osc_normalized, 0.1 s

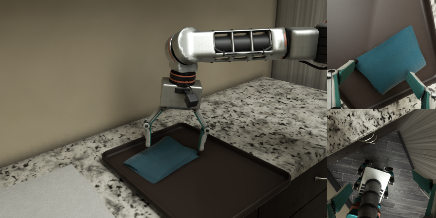R 418 29 1158, 0 0 -100, 51 -86 0, 144. L 390 624 959, -1 14 -99, -15 98 14, 128. Camera -339 528 1376, 91 15 -39, 14 -99 -5

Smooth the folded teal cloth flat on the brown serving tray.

[0.000, 0.000, 0.000, 0.000, 0.000, 0.000, -1.00, 0.021, 0.004, -0.004, -0.001, -0.001, -0.108, -0.78]
